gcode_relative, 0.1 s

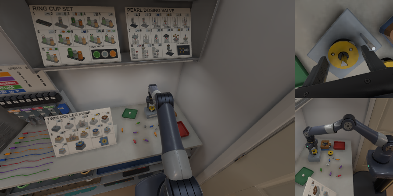R 709 -55 94, -1 0 -100, -41 -91 1, 70. Base. Camera 27 136 774, 77 -16 -62, -20 -98 0

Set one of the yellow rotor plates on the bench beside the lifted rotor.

G91 G1 X0.5 Y0.1 Z0.0 A0.0 B0.0 C0.0 S52.3
